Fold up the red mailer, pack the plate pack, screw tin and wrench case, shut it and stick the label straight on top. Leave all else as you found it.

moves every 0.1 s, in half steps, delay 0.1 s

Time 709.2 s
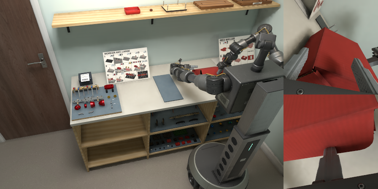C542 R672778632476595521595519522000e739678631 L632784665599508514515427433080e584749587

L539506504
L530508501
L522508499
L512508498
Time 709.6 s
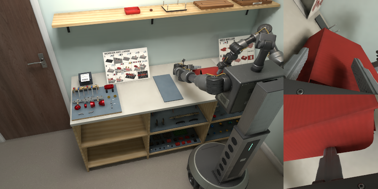C542 R672778632476595521595519522000e739678631 L639786666599508514515428433080e586750588

hold
hold
L500500500
hold
hold
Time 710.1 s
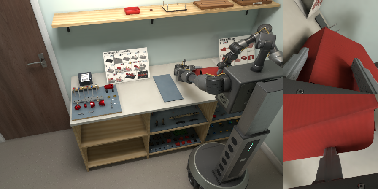C542 R672778632476595521595519522000e739678631 L640787665599508514515428433080e586750588

R499504503 L499500498
hold
R500506504 L500500496
R498508505 L502500495
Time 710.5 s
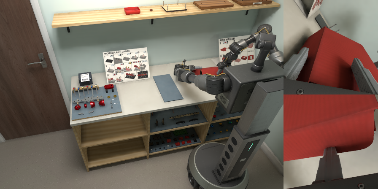C542 R672778632476595521595519523000e739679631 L640787665599508514516428433080e586750587

R499508507 L502500495503500501500
R499508507 L502502495
R499508510 L502500495
R499508510 L502500495
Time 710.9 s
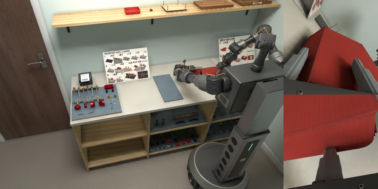C542 R672780633476595521595519523000e739680631 L640787665599508515516429432081e583750587

R498508513
R498508513
R498508513
R497508511
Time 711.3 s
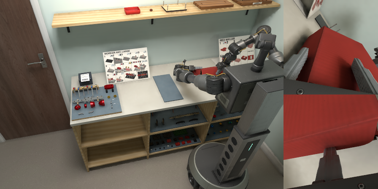C542 R671781635476595520595519523000e739681632 L640786664599508515516429432081e582749586

R497508511
R498508513
R498506513
R497504511
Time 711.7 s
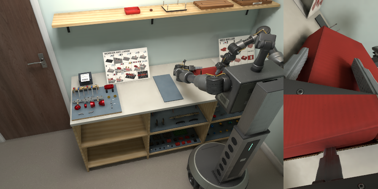C542 R671783637476595521595519523000e739683632 L640786664599508515516429432080e582749586

R498502508
R499502510
R499504510
hold
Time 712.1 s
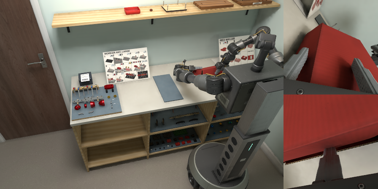C542 R670783639476595520595519523000e739683632 L640786664599508515516429432081e582749586

R498502505
hold
R499500503
hold
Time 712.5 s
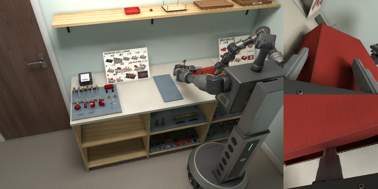C542 R670783639476595520595519523000e739684632 L640786664599508515516429432080e582749586

hold
L503502496503500501500
R499502503 L503502496505500502500
R498504501 L503504494506502503500
R498504501 L503504494509502504500
R501506502 L503506494512502505500
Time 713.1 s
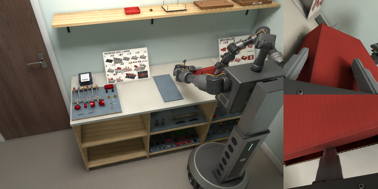C542 R670784639476595520595519523000e738684633 L640787664598509515517432429080e580749586

R501508502 L503506494512500505500
R500508500 L503506494512500505500
R500508500 L503506494511502503500
R500508500 L502506495509502504500
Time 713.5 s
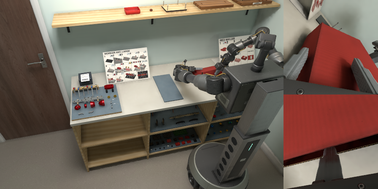C542 R670785639476595521595519523000e738686633 L641787663598511517520438424080e579748585

R499508503 L502506495509502504500
R499506503 L503506494509502504500
R499506503 L503506494508502502500
R499506503501500502500 L502506495508502502500
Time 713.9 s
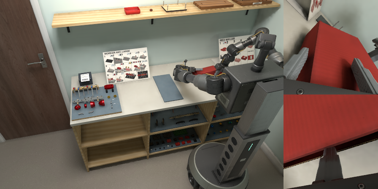C542 R671787639476595520595519523000e738687633 L641787663598512517520443420080e578748585

R499506503 L502506495506500503500
R499504503 L502506495507500505500
R499504503 L502506495506502503500
R499504503 L502508495506502503500
